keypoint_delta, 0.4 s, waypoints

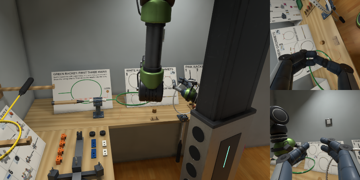R 266 448 1118, -44 -29 85, 89 0 46, 29, tips 0 -24 145, 12 22 146, -12 22 146. L 136 548 1200, 30 74 60, -29 67 -69, 0, tips 0 5 128, 12 -5 130, -12 -4 130. Base. Camera 1561, 1 42 91, 100 -3 0

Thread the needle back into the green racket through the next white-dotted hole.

R500500500504500502496500498t500500500i500500500m500500500 L519473541478525466495532460t500498499i500502499m500502499 B500500500
